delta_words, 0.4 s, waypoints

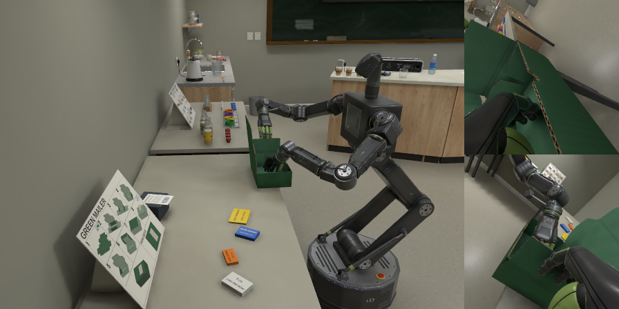R 190 679 1877, 1 97 -22, 5 -22 -97, 72, tips 15 6 124, 21 87 126, 4 99 123, -12 88 122, -28 90 109. L 195 794 1654, -32 95 1, 7 3 -100, 90, tips 12 7 124, 20 -98 126, 4 -98 125, -13 -99 122, -27 -97 106. Base. Camera 1610, 0 38 93, 100 1 0

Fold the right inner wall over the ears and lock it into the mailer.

R left 1 down 1 tipaway 0 close 5t500500500i500500500m499489503r500500500l500499500 L right 1 down 13 near 2 tipright 1 close 15t503497501i502501500m500500500r500500500l500499499 B500500500
